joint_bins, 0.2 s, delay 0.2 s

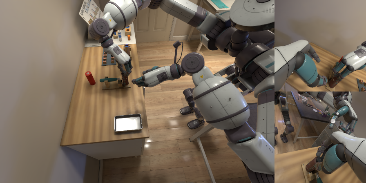R joints 153 30 -118 73 -26 84 89, 787 -106 1013, 0 0 -100, -54 84 1, 20, tips 21 38 154, 34 77 155, 9 79 155. L joints 122 48 -69 129 48 -77 125, 728 24 1077, 35 -68 -64, -89 -46 0, 36, tips 22 -20 154, 21 -97 155, 8 -55 93. Torso joints 280. Base. Camera 856 422 1556, -15 -55 -82, -96 29 -2

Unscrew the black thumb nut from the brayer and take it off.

127 127 129 126 128 131 125 0 131 150 119 126 119 124 127 120 122 128 128 128 128 128 128 128 77 128 128 128 128 128 128 128 128 128 128 128 128 128
